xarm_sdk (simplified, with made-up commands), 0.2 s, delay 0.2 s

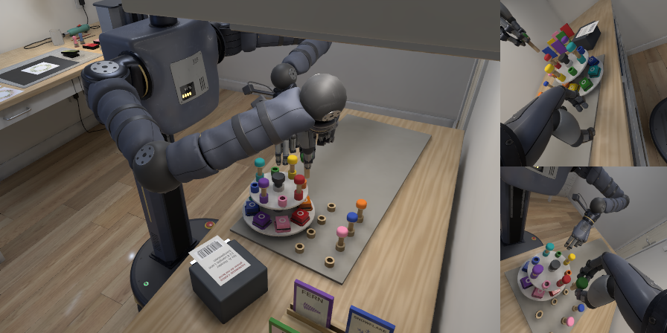R 542 -112 1028, -2 3 -100, -47 88 4, 16, tips 14 31 124, 24 62 126, 6 61 125, -10 43 56, -22 42 51. L 371 65 875, 0 0 -100, -58 81 0, 41, tips 16 -19 124, 23 -74 125, 6 -75 125, -10 -41 66, -22 -38 59. Base. Camera 839 -717 1479, -49 66 -58, 82 57 -4
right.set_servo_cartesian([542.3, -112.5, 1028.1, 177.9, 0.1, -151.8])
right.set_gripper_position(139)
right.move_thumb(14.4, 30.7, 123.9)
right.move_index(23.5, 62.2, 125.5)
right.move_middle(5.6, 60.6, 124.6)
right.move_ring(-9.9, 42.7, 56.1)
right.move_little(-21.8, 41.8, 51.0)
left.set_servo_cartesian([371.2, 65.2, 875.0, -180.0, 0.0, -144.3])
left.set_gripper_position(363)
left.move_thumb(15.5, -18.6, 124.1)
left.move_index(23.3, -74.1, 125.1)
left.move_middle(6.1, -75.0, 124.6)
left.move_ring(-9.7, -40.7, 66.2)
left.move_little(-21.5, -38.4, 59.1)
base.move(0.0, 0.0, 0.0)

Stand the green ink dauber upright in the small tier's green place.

right.set_servo_cartesian([476.8, -77.2, 1026.9, 177.5, -0.1, -151.8])
right.set_gripper_position(9)
right.move_thumb(16.4, 45.8, 119.9)
right.move_index(22.0, 52.9, 122.5)
right.move_middle(5.6, 54.6, 122.6)
right.move_ring(-10.0, 42.6, 56.0)
right.move_little(-21.2, 40.9, 51.8)
left.set_servo_cartesian([371.3, 65.2, 875.7, -179.9, 0.0, -144.3])
left.set_gripper_position(361)
left.move_thumb(15.4, -18.7, 124.1)
left.move_ring(-9.7, -40.7, 65.8)
left.move_little(-21.4, -38.4, 59.2)
